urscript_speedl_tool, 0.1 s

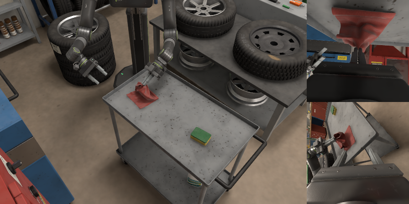R -345 1100 1154, 71 62 -34, -70 68 -22, 70. L -85 1115 1117, -63 54 -56, 66 0 -75, 2. Camera 2001, -2 76 66, 100 3 0

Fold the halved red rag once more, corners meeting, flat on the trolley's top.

speedl(in_tool([0.000, 0.000, 0.000, 0.00, 0.00, 0.00]), a=5) # right
rq_move(93) # right
speedl(in_tool([-0.035, 0.003, -0.095, 0.02, -0.20, -0.06]), a=5) # left
rq_move(252) # left
